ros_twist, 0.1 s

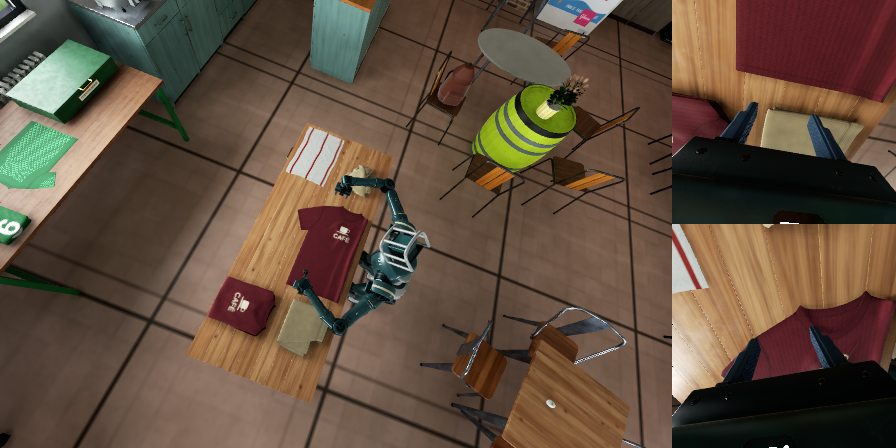R 513 -334 940, 0 0 -100, -100 -6 0, 70. L 477 377 940, 0 0 -100, -100 -5 0, 70. Base. Camera 440 604 2724, 1 -37 -93, -91 -39 15

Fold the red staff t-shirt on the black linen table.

right_twist: {linear: {x: 0.000, y: 0.000, z: 0.000}, angular: {x: 0.00, y: 0.00, z: 0.00}}
right_gripper: {position: 0.070}
left_twist: {linear: {x: 0.000, y: 0.000, z: 0.000}, angular: {x: 0.00, y: 0.00, z: 0.00}}
left_gripper: {position: 0.070}
cmd_vel: {linear: {x: 0.027, y: 0.001}, angular: {z: 0.00}}
